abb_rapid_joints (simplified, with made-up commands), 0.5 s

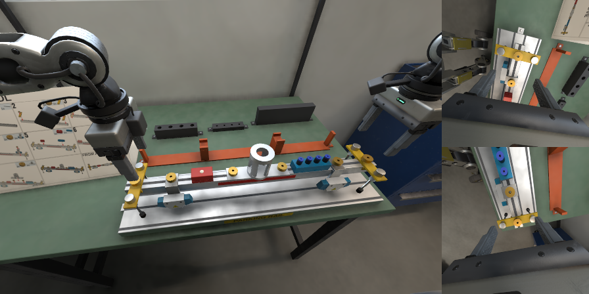R joints 67 82 -57 103 -91 101 -69, 381 -433 213, 1 0 -100, 100 0 1, 80. L joints 104 43 -98 116 -80 87 -19, 384 146 213, 0 0 -100, 100 0 0, 80. Torso joints 447. Base. Head -7 46. Camera 120 -10 501, 69 -8 -72, -12 -99 0
T_ROB_R: MoveAbsJ [67.3,81.8,-57.1,103.5,-91.0,100.6,-69.1], v10, fine, tool0;
T_ROB_R: g_MoveTo 79.8;
T_ROB_L: MoveAbsJ [103.9,43.4,-98.0,115.9,-80.5,87.1,-18.6], v10, fine, tool0;
T_ROB_L: g_MoveTo 79.8;
Set_torso [446.7];
Set_base [0.0,0.0,0.0];
Set_head [-7.0,45.8];

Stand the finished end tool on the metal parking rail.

T_ROB_R: MoveAbsJ [68.5,81.2,-56.2,103.1,-90.6,102.9,-68.9], v30, fine, tool0;
T_ROB_L: MoveAbsJ [105.0,43.0,-97.3,115.2,-78.9,88.2,-18.9], v30, fine, tool0;
